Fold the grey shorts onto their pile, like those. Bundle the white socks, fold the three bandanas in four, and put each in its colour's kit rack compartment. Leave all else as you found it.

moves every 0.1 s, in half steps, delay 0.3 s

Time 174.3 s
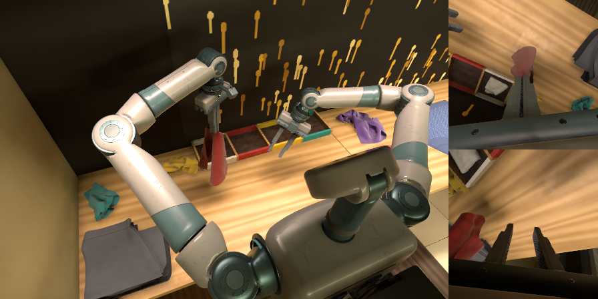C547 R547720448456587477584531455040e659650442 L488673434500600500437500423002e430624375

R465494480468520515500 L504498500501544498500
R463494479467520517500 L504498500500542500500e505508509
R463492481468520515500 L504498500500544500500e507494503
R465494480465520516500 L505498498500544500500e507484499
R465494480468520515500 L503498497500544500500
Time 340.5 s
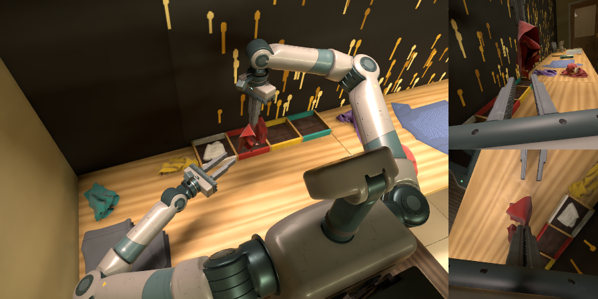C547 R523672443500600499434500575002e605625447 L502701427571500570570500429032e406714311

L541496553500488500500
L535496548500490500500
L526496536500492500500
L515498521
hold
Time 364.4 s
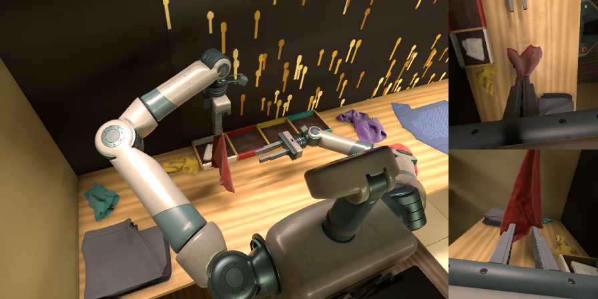C547 R530720443407508464464501593032e666711425 L490672430499600500536501407002e429630377

R494496493504496491500 L499498497501534498500
R492496493504496491500 L499500497500536500500
R492496493504496491500 L501500498500536500500e502498501
R492494493506496491500 L501500498500536500500e503492499
R492494493506496490500 L501500498500536500500e503482493
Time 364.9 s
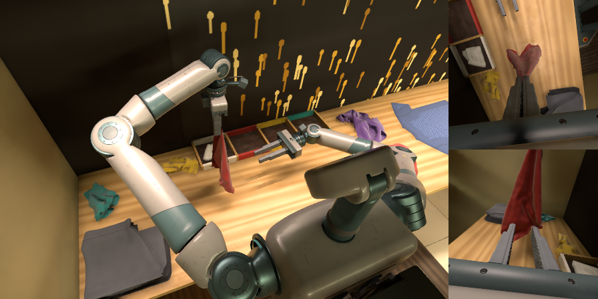C547 R529719443409513462462500592032e666708427 L490672430500600500519500402002e429625374

R493494491506496490500 L500498496500536500500
R493496491504498489500 L498500495500538500500
R494496493504498491500 L499498497501538498500
R494498493504496491500 L499498497501538498500
R494496493506496491500 L499498497500536500500
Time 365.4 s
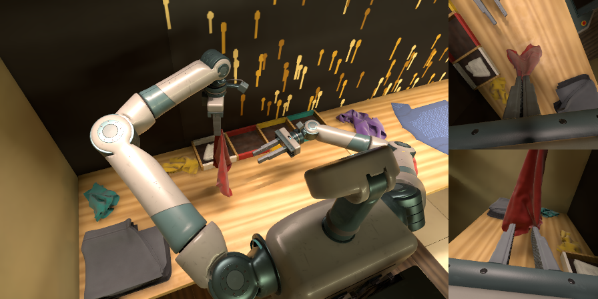C547 R528719441411521460459499591032e664704430 L490672430500600500492500400002e429623373

R492496493506496490500 L499500497500536500500e500506504
R493496491506496490500 L500500496500536500500
R493496491504496489500 L500498496500536500500
R495496491504496491500 L500498496500538500500
R494496493504496491500 L499498497500536500500e504498501
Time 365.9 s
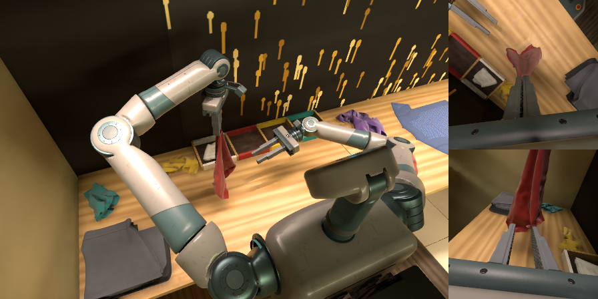C547 R527719441413527459457499590032e663701432 L490673430500600500469500405002e429624374

R494498493506496491500 L501498498500536500500e504484495
R494496493506496491496 L501498498500532500500
R494496493 L501498496500526500500
R496496494502498494500 L499498497500520500500
L499498497
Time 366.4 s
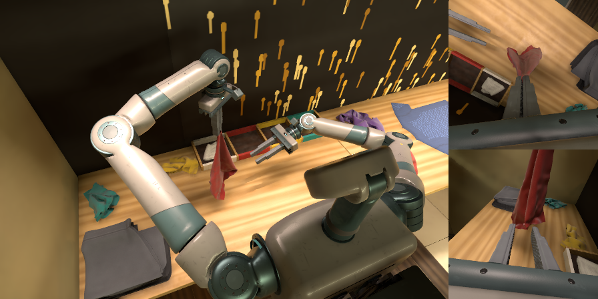C547 R525718440416534457455500589032e661698435 L490673430500600500447500415002e429624374

hold
hold
hold
R499498497
L499498497501502498500
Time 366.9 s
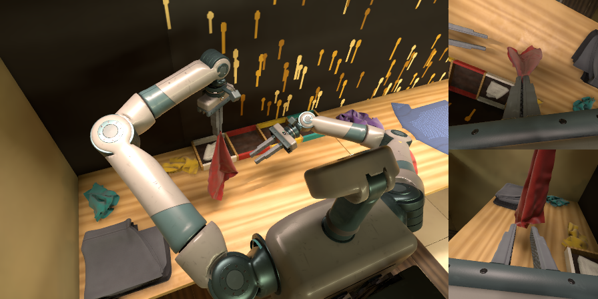C547 R525718439418537457454500589028e660696436 L490673430500600500438500421002e429623374

hold
hold
hold
hold
hold
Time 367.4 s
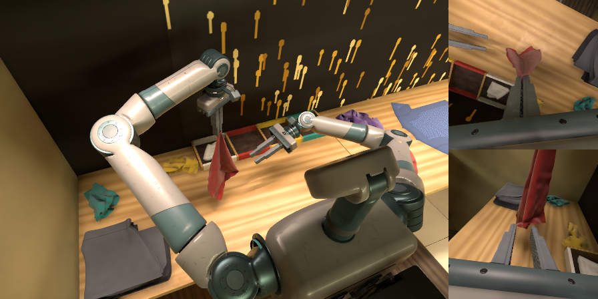C547 R525718439418537457454500589028e660696436 L490672430500600500438500422002e429623373

hold
hold
hold
hold
hold
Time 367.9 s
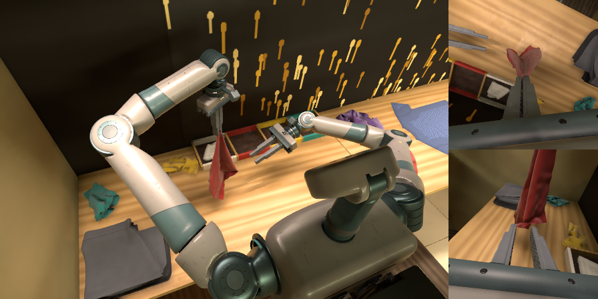C547 R525718439418537457454500589028e660696436 L490672430501600500437500422002e429623373

hold
hold
hold
hold
R499500497500498500500 L501498496500506500500
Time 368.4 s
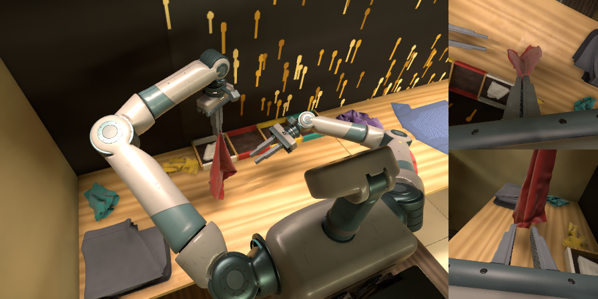C547 R525718439418537457454500589028e660696436 L490672430501600500437500422002e429623373

R500500496499496502500 L502498494500512500500
R498502495499494504500 L503500493500520500500
R498504495496492505500 L503500493502528501500
R496506494496490505500 L506500491500534500500
R496506494496488505500 L506498490500540500500
R496506494495488507500 L506498490500542500500e502506505
R496506494495488507500 L506498490500544500500e503502503
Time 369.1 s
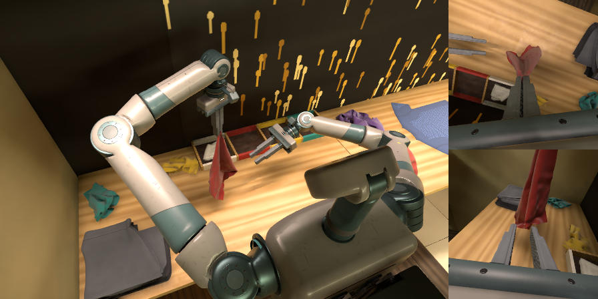C547 R525719439418535454451500587028e658697436 L491673430500600500429500429002e429624374

R497506492493486506500 L508498490500544500500e504492500
R496506494493486506500 L509498488500544500500e507484499
R496504494493486506500 L509498488500544500500e505486498
R496506494495488507500 L508498490500544500500
R496506494495488507500 L506498490500544500500
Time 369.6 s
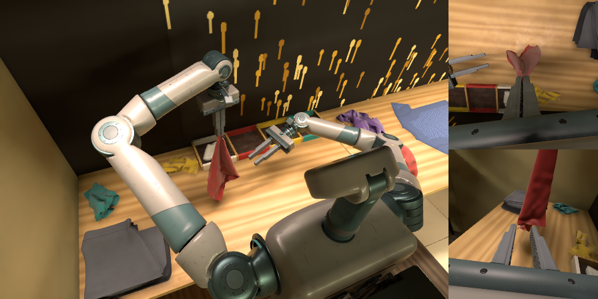C547 R524720438422530446443501582028e654701437 L492673428500600500412500452002e429625374

R496508494495488507500 L506498490500544500500
R495508496495486507500 L506498490500542500500
R497508497495486507500 L506498490500542500500
R496506494496486505500 L506498490500544500500e500508504
R498506495494488504500 L507498488500544500500e501496498
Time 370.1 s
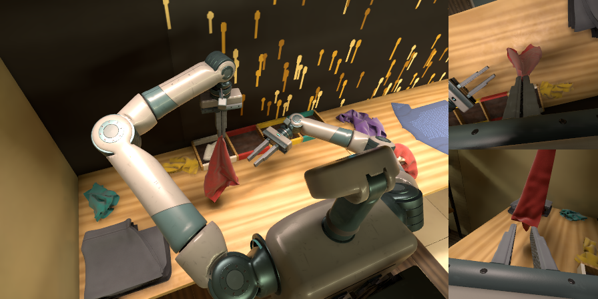C547 R523722438425524438436502577028e649705437 L494673427500600500402500480002e430623374

R496506494493488506500 L507498488500544500500e501482492
R496508494495488507500 L507496488500544500500e502486494
R496508494495486507500 L507498488501544498500e499496497
R496506494495486507500 L508498490501544498500
R496506494493486506500 L508498490500544500500
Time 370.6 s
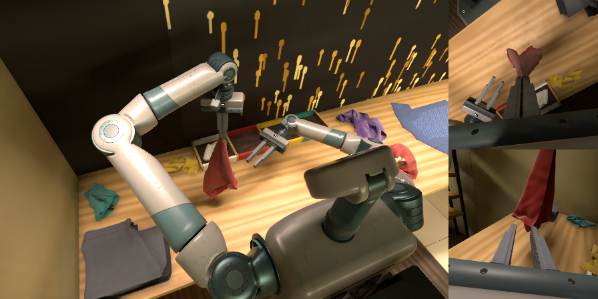C547 R523724437430518431430502571028e643708438 L495673425500600500400500510002e430623374

R494506493495488507500 L508498490500544500500
R496506494495488507500 L509498488500544500500
R496506494495488507500e458506507 L509498488500542500500
R496506494496488505500 L508498490500540500500
R496506494496488505494 L506496491500538500500
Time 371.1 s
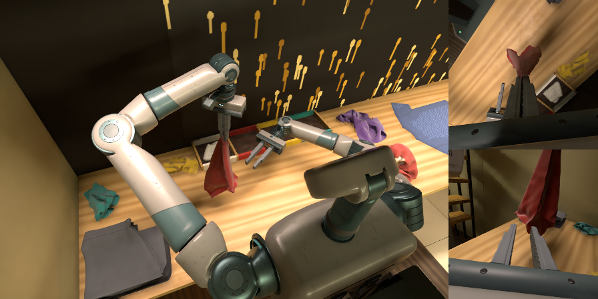C547 R522725437436513424423501564028e636711439 L496672424500600500408500539002e430623374

R496504494497490503500 L505498493500532500500
R497504497497492503500 L503498493500524500500
L502498494
hold
hold
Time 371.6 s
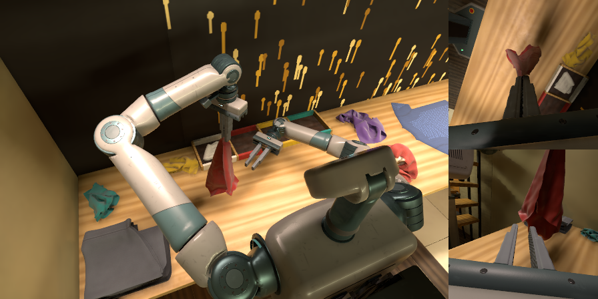C547 R521727436442508419419500558022e629713440 L498672422500600500421500561002e430625376

L501498498500502500500
hold
hold
hold
hold
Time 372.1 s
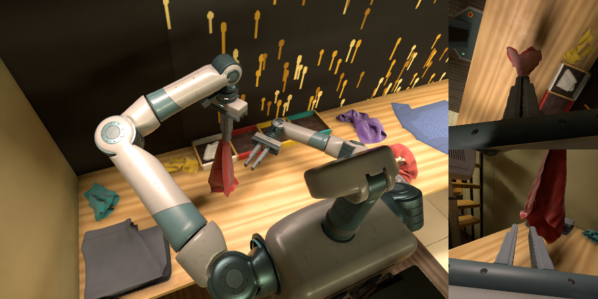C547 R521727436443507418418500557022e627713440 L498672422500600500424500565002e430626376

R500498494497500497500
R500500489494502493500e499512493
R498502484488504487500e501522487
R496504479484506481500e506524485
R492504471479508477500e509520488
R490504466478508474500
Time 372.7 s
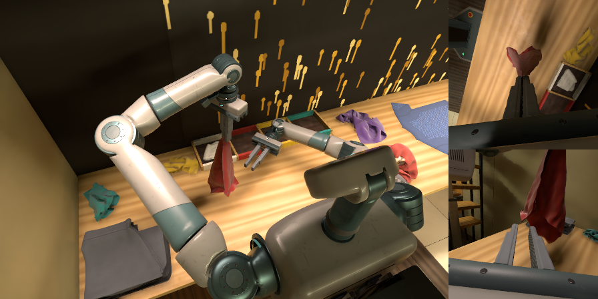C547 R521727435443507418418503557022e627713440 L498672422500600500424500565002e430626376

R483502461476508473500e510520487
R480500458474508472500e505526483
R475500455474508472500e503528482
R471500454474508472500e503520486
R468500451477508476500
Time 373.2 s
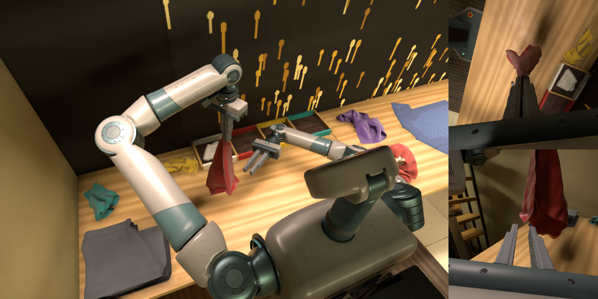C547 R519728430440505420423524559022e630717437 L498672422500600500424500565002e430626376

R465500447482506480500
R459498447
R457498446
R459498451
R468500461
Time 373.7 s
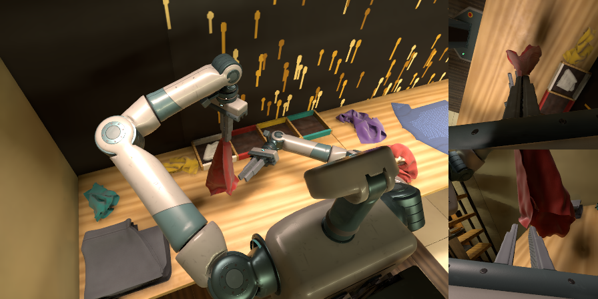C547 R513729421437503423432545558022e632721434 L498672422500600500424500565002e430626376

R480500475
hold
hold
hold
hold
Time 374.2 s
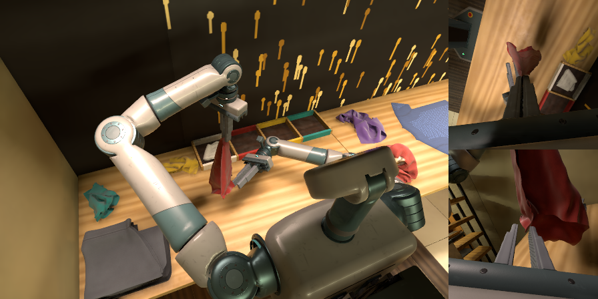C547 R506729413436503423433547557022e628724433 L498672422500600500424500565002e430626376

hold
hold
hold
hold
hold
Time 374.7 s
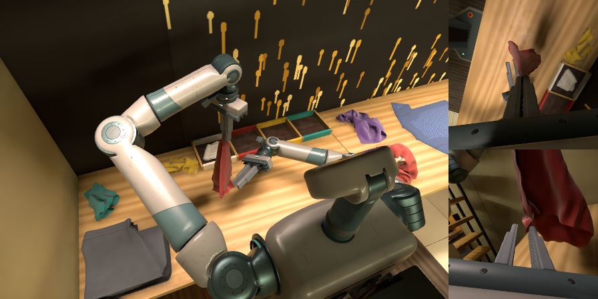C547 R506729413436503423433547557022e628724433 L498672422500600500424500565002e430626376

hold
hold
hold
hold
hold
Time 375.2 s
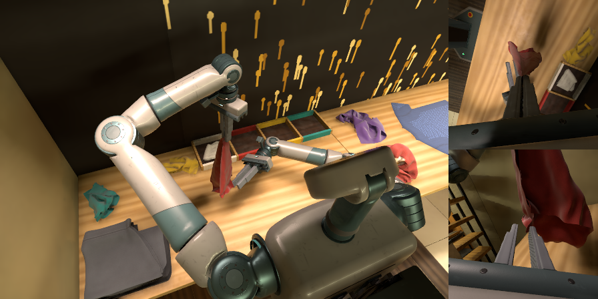C547 R506729413436503423433547557022e628724433 L498672422500600500424500565002e430626376

hold
hold
hold
hold
hold
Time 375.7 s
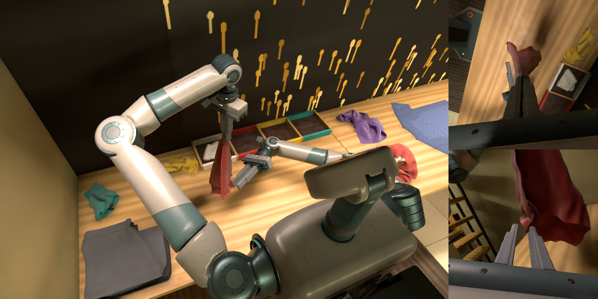C547 R506729413436503423433547557022e628724433 L498672422500600500424500565002e430626376

hold
hold
hold
hold
hold
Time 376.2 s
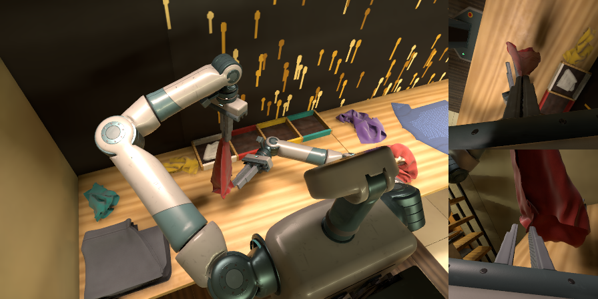C547 R506729413436503423433547557022e628724433 L498672422500600500424500565002e430626376

hold
hold
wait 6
R498500499500500500505
R496500500500500500510
R495502502
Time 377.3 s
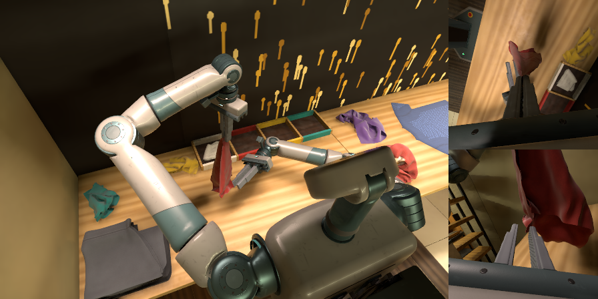C547 R506729413436503423433547557022e628724433 L498672422500600500424500565002e430626376

R495502502
hold
hold
hold
hold
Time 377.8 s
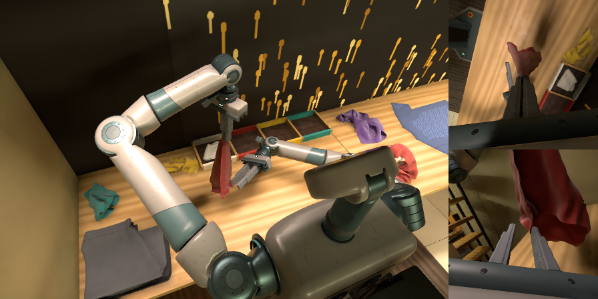C547 R505729413436503423433547557032e627724433 L498672422500600500424500565002e430626376

hold
hold
hold
R503498499
hold
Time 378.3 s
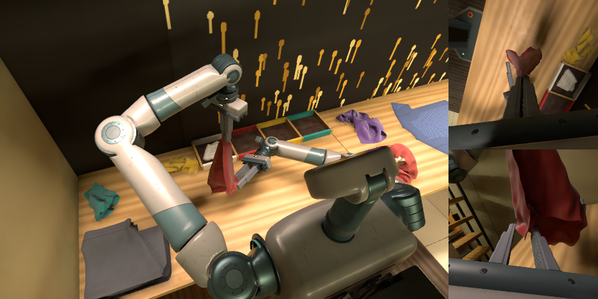C547 R505729414436503423433547557032e627724433 L498672422500600500424500565002e430626376

hold
hold
hold
hold
hold
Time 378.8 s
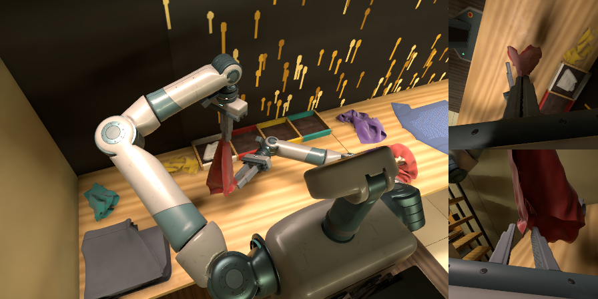C547 R505729414436503423433547557032e627724433 L498672422500600500424500565002e430626376

hold
hold
hold
hold
hold
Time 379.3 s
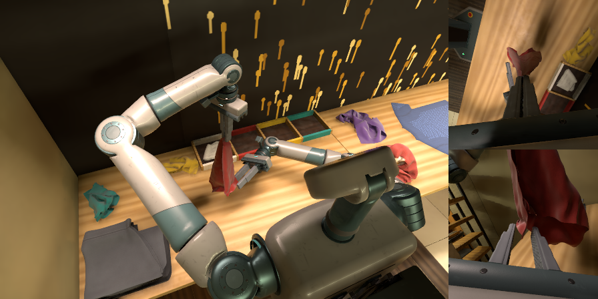C547 R506729414436503423433547557032e627724433 L498672422500600500424500565002e430626376

hold
hold
hold
hold
hold
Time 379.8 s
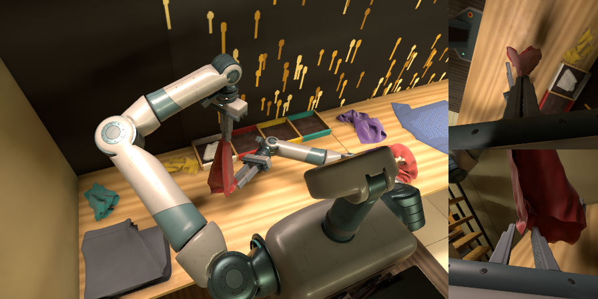C547 R506729414436503423433547557032e627724433 L498672422500600500424500565002e430626376

hold
hold
hold
hold
hold
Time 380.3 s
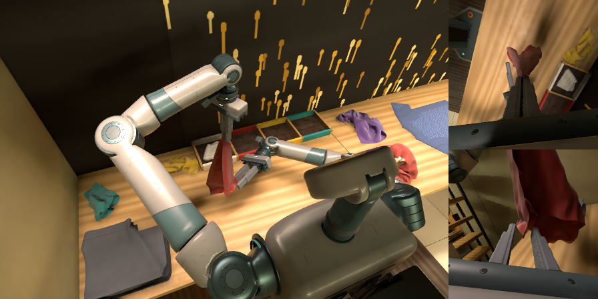C547 R506729414436503423433547557032e627724433 L498672422500600500424500565002e430626376

hold
hold
hold
R501498498500500500468
hold
hold
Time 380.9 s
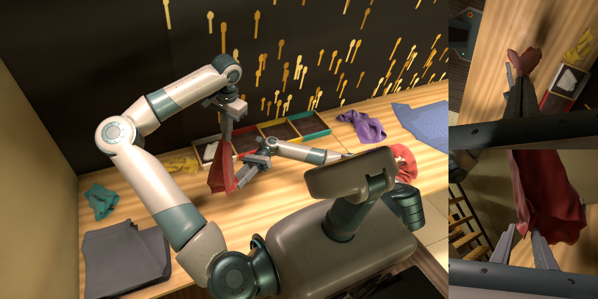C547 R505729414436503423433547557032e627724433 L498672422500600500424500565002e430626376

hold
hold
hold
hold
hold
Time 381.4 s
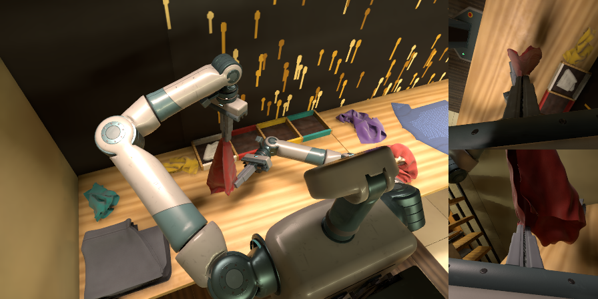C547 R506729414436503423433547557002e627724433 L498672422500600500424500565002e430626376

hold
hold
hold
hold
R504498500503500499500 L500500496502494501500
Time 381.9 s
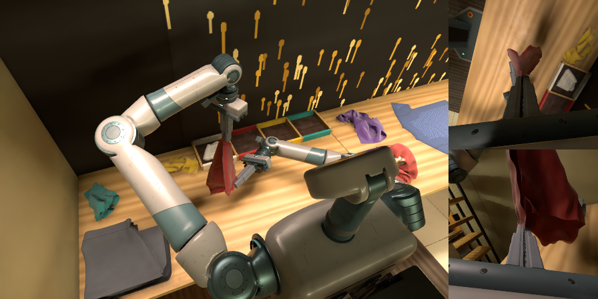C547 R506729414436503423433547557002e627724433 L498672422500600500424500565002e430626376

R508496501503500497500e507484509 L499500497502488501500e497494497
R516494504507500494500 L499502497502476501500
R521490506510500491500 L499502497500468500500
R527488509513500488500 L500504496500460500500
R530486510516502487500 L498506495500456500500
R532486511516502487500 L498506495500452500500
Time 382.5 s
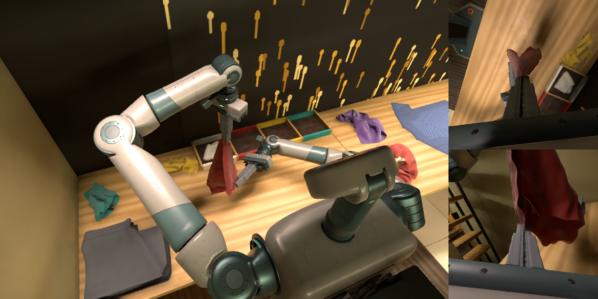C547 R507729414436506423434547558002e628722434 L498673422500600500419500559002e430625376

R530488510516500487500 L498506495501450498500e497492492
R530486510516500487500 L500506496501450498500
R530488510517500485500 L500506496502450501500
R530486510517500485500 L498506495500450500500
R530488512517500485500 L500506496500450500500
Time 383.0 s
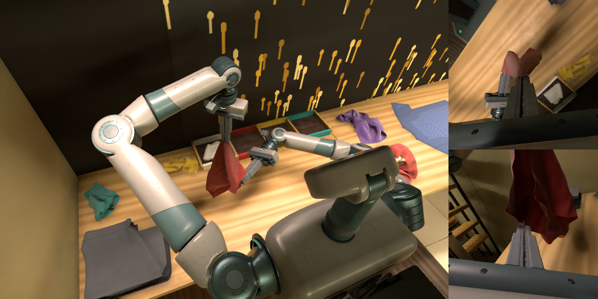C547 R513727417437519425438546563002e635715437 L497674422500600500405500531002e430624375

R529486509517500485500 L497508497500450500500
R529486509516500487500 L497508497500450500500e499490493
R527486509516500487500 L495508496502450501500
R526486510516500487500 L496508494502450501500
R524486510517500485500e514454514 L499510493502450501500
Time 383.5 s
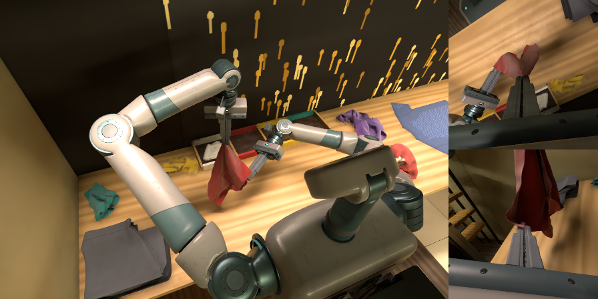C547 R518725419439533428443545569002e640706440 L497676421500600500400500498002e429622373

R522486509517502485500e511450515 L498510495500450500500
R521486506517502485500 L498510495500450500500
R519486506517502485500 L498508495500450500500
R519486507516500487500 L498508495500450500500
R519486507516500487500 L498510495501450498500e499492493
